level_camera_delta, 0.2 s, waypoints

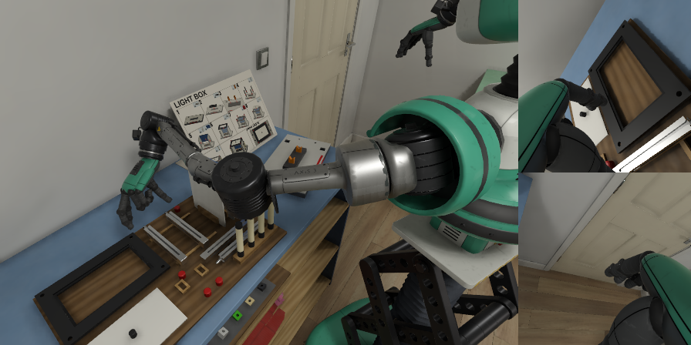R 516 302 1027, 0 100 0, -48 0 88, 96, tips 15 -12 123, 21 106 124, 4 106 125, -13 107 122, -28 104 102. L -285 537 548, 23 95 -20, 65 0 76, 96, tips 15 12 123, 23 -101 126, 6 -105 125, -10 -41 66, -21 -39 59. Base. Camera 1554, 0 60 80, 100 1 0

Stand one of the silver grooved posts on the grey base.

R500500500 L500507501500500500496t500492503i500499500m500502500r500500500l500500500 B500500500
